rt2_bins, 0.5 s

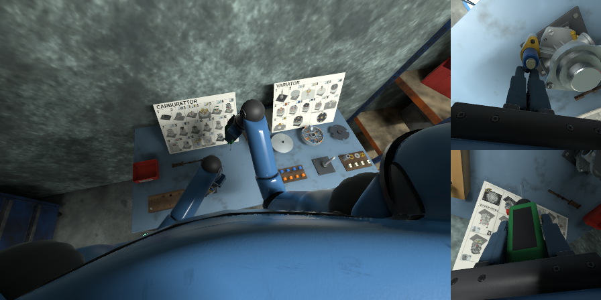R 483 -120 288, 24 21 -95, -65 76 0, 46. L 343 -14 107, 0 -1 -100, 70 72 -1, 8. Base. Camera 93 -13 930, 45 -9 -89, -20 -98 0

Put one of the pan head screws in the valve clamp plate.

0 128 128 128 128 128 128 168 127 128 124 129 128 128 254 128 128 128
